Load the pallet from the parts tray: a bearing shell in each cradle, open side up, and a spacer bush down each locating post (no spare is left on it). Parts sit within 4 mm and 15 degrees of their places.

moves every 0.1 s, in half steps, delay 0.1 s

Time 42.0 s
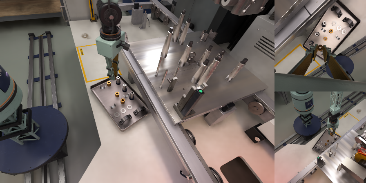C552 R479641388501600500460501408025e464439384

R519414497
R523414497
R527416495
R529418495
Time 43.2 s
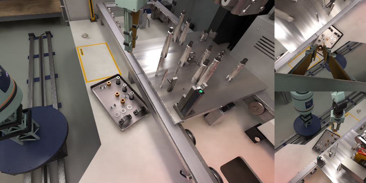C552 R502588385500600500460500408025e436407369

R575456487
R581466486
R584480484
R586494483
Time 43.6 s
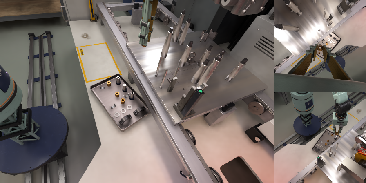C552 R517578382499600500460500408025e439408365

R576512486
R562526489
R544532492
R527530495
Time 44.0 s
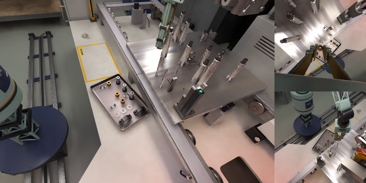C552 R533579379498600500460499408025e448416364

R511520499
hold
hold
hold
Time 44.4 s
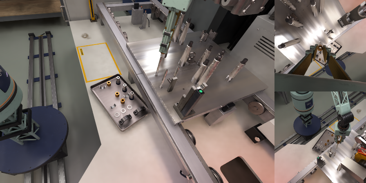C552 R537584379500600500460500408025e451419364

R502504499
R500508500
R498516501
R498518501
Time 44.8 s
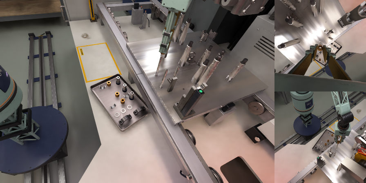C552 R537584379500600500460500408025e452419364

R498522501
R498524501
R500524500
R500520500
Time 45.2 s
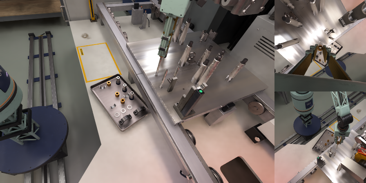C552 R537589379500600500460500408025e454422365

R500516500
R500512500
hold
hold
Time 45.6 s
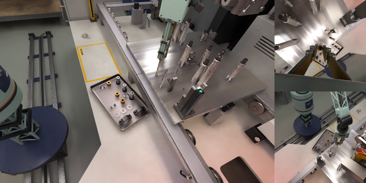C552 R537593379500600500460500408025e455424365

hold
R500510500
R500520500
R500532500
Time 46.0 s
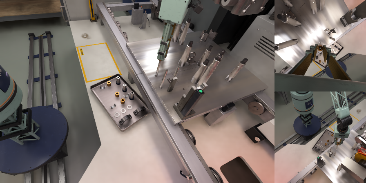C552 R537594379500600500460500408025e456424365

R500540500
R500548500
R499552498
R499554498
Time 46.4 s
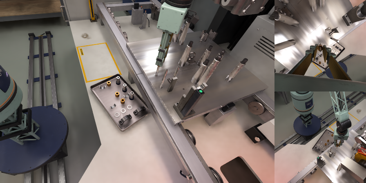C552 R537604379499600500460500408025e460429366

R500554500
R500550500
R500542500
R498532501
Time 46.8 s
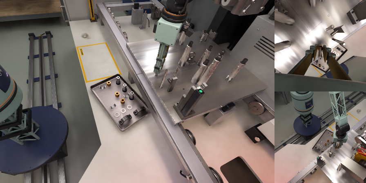C552 R537615379499600500460500408025e466436366

R501524502
R500512500
R500502500
hold
